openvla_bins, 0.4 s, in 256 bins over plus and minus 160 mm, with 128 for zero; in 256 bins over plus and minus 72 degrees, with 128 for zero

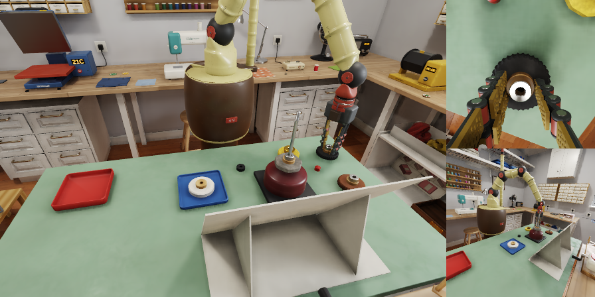R 414 -9 902, 0 82 57, -64 -44 63, 35. Base. Camera 547, 0 -82 -57

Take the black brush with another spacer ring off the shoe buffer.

128 130 130 128 128 128 106 128 128 128
